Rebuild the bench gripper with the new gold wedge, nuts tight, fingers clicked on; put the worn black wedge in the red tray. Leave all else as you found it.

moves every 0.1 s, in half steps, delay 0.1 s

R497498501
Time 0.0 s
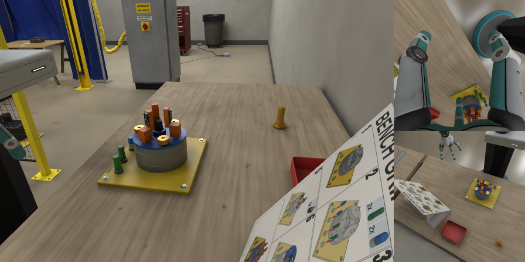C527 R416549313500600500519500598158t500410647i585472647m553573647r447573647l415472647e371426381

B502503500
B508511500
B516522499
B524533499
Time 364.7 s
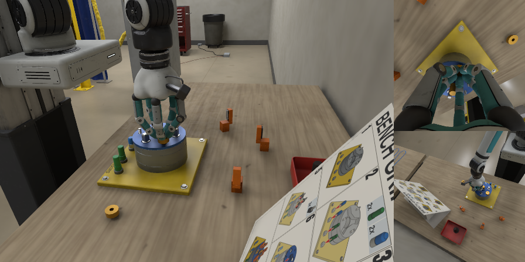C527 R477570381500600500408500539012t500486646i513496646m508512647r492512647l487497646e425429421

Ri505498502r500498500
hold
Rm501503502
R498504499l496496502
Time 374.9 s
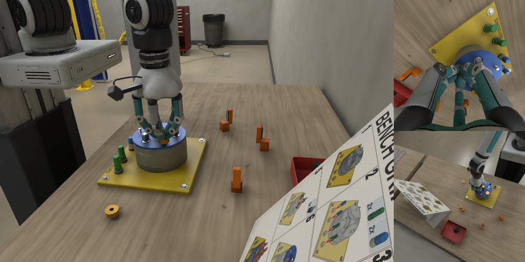C527 R477570381500600500495500600012t500486646i514496647m509512647r492511647l487496647e425429421

R497500501500398500500
R498500499500408500500
R498506499501448498500
R498510499501494498500
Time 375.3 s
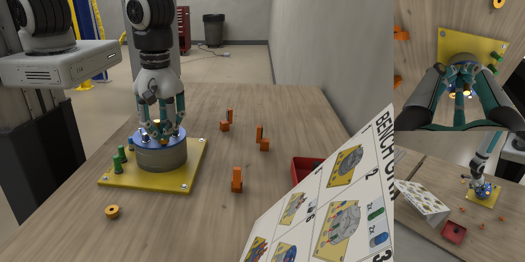C527 R477571381500600500438500578013t500486646i514496647m509512647r492511646l487496646e426429421

R497510501500546500500m499499499
R496510499499584502500
R496510499499600502500l499500501
R496510499500604500500m498499499r498500501
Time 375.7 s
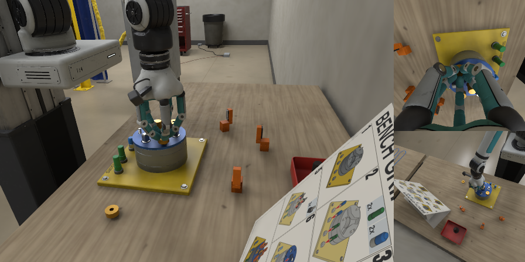C527 R477571381500600500475500597012t500486646i514495647m509512647r493511646l487496646e426430421

R496510500500604500500
R496510500499604502500i498501499l498500501
R496510500501604503500m497499498
R496510500501604503500r497500501l498499501
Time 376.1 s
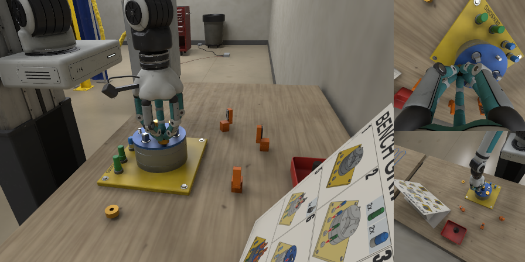C527 R477571381501600500551500586012t500486646i514495647m509512647r493511646l487496646e425429421

R496510500501604503500m497498498
R497510501502602501500r497500502l498499502
R496510500502602501500r497501502
R496510500501604503500i498502499r496501502
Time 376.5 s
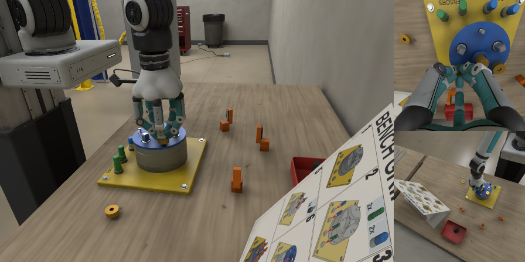C527 R477571381501600500599499517012t500486646i514495647m509512647r493511646l487495646e426429421

R497510501501604503500i497502499l497500502
R497510501502604501500m497497499
R497510501502604501500i497502498r496502502
R497510501502604501500i497503498r496502502
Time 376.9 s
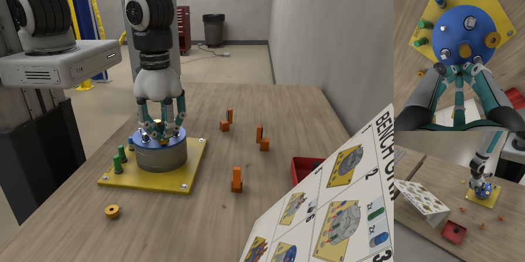C527 R477571381500600500587500451011t500486646i514495647m508512647r493510646l487495646e426430421

R497510501500604500500
R496510500500604500500r496502502
R497510501503604499500
R497510501503604499500m499497498r496503502
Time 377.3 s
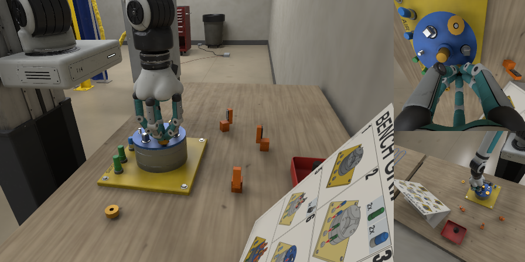C527 R477571381500600500517500401011t500486646i513496647m507512647r492511646l486496646e426430421

R497510501500602500500i497502498l498500502
R497510501500602500500
R497510501501604498500
R497512501501604498500i499500499
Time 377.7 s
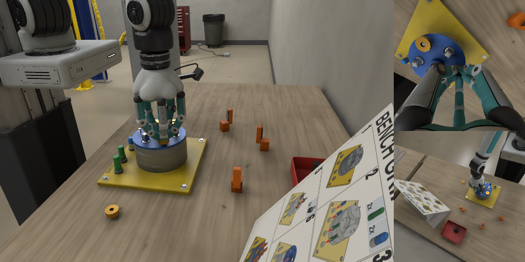C527 R477571381500600500443500418012t500486646i511497645m508512647r492511647l486496647e426430421

R497512501500604500500i501499501m499497498
R497512501500604500500i502499501r496502502
R497512501500604500500i502499501l498499502
R497512501500604500500
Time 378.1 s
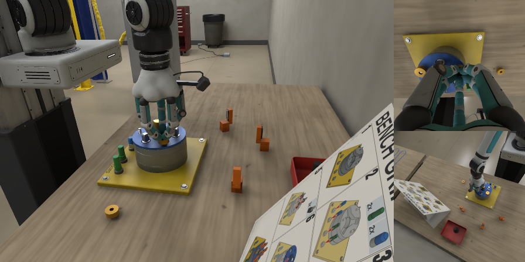C527 R477571381500600500404500472012t500486646i512496646m508512646r492511646l487497647e426430421

R498510499500604500500m499496498l498498502
R498510499500590500500
R498512499499552502500
Rm500501501
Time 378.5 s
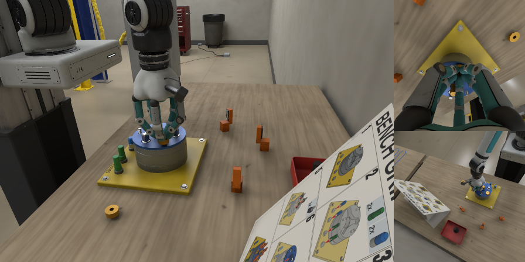C527 R477571381500600501409500540011t500486646i513496646m508509645r492511647l487497647e426430420

hold
Rm501502501
R497508501l497497502
R497502501
R498498499500490500500
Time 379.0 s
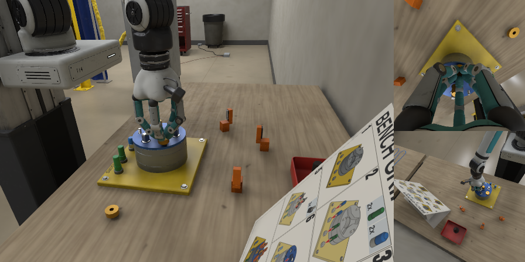C527 R477571381500600501409500541013t500486646i513496646m508511646r490512647l487496647e426430421

R498498499498450499500r499501501
R498498499498414499500r502499499
R497498501500402500500r503498498l501501499
R497498501500400500500
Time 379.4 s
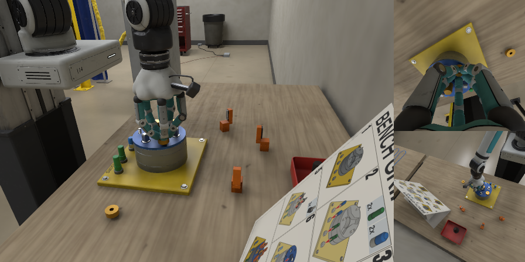C527 R477571381500600500401500487013t500486646i513496646m508511646r490512647l485494648e425429421

R498498499500400500500
R498498499500400500500r501500500l501501499
R497500501500398500500
R497500501500398500500
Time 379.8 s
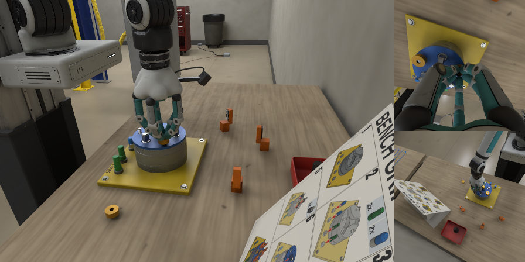C527 R477571381500600500439500421012t500486646i513496646m508511646r491511647l486495647e425429421

R498498499500400500500
R498498499502400501500
R498500499502400501500
R498500499500400500500
